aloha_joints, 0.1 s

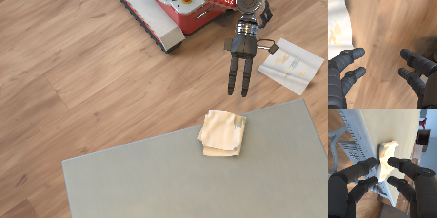R joints 155 27 -117 62 -122 79 -100, 892 -399 850, 61 -65 -45, 32 -33 89, 16, tips 19 -16 147, 18 16 147, -18 16 147, -18 -16 147. L joints 35 22 -43 106 17 -92 64, 429 130 172, 0 0 -100, -95 -31 0, 57, tips 18 36 147, 18 -37 147, -18 -37 146, -18 37 146. Torso joints 5. Camera 1357 -884 2164, -37 20 -91, 58 81 -6
[0.619, 0.388, -0.751, 1.854, 0.302, -1.602, 1.112, 0.45, 0.018, 0.036, 0.147, 0.018, -0.037, 0.147, -0.018, -0.037, 0.146, -0.018, 0.037, 0.146, 2.710, 0.473, -2.042, 1.075, -2.129, 1.373, -1.752, 0.13, 0.019, -0.016, 0.147, 0.018, 0.016, 0.147, -0.018, 0.016, 0.147, -0.018, -0.016, 0.147, 0.005]

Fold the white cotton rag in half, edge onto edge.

[0.620, 0.388, -0.751, 1.854, 0.302, -1.603, 1.112, 0.45, 0.018, 0.037, 0.146, 0.018, -0.037, 0.147, -0.018, -0.036, 0.147, -0.018, 0.036, 0.147, 2.714, 0.493, -2.033, 1.088, -2.128, 1.361, -1.733, 0.14, 0.019, -0.018, 0.147, 0.018, 0.018, 0.147, -0.018, 0.018, 0.147, -0.018, -0.017, 0.147, 0.005]
